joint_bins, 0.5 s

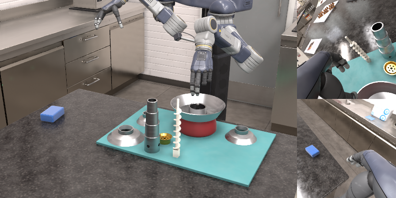R joints -58 90 48 114 -74 -99 -5, 473 -152 334, 24 34 -91, 82 -57 0, 96, tips 15 -12 123, 21 106 124, 4 106 125, -13 107 122, -28 104 102. L joints 64 77 -51 78 42 -94 32, 534 516 231, -2 0 -100, -78 -63 1, 56, tips 15 -12 124, 23 -84 126, 7 -83 125, -10 -40 66, -21 -39 59. Torso joints 630. Base. Camera 1536 1494 776, -57 -72 -39, -78 62 0

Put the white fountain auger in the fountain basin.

128 127 129 129 129 128 128 255 128 128 128 128 128 128 128 128 128 128 128 128 128 128 128 84 166 140 22 143 167 69 137 128 133 129 128 129 128 128 128 129 128 128 128 128 128 128 130 128 128 128
